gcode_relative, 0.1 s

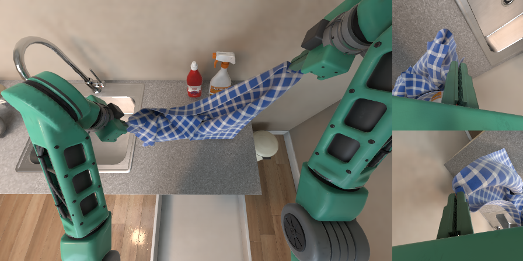R 539 -245 565, 43 -1 -90, -84 37 -40, 3. L 440 233 410, 25 0 -97, 75 63 19, 3. Base. Head 0 69. Camera 256 0 846, 36 0 -93, 0 -100 0

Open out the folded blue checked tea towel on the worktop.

T1 G91 G1 X3.0 Y-0.4 Z4.9 A-0.4 B-0.6 C0.3 S5.5
T2 G91 G1 X10.7 Y9.3 Z15.8 A0.4 B-1.2 C-2.0 S5.8
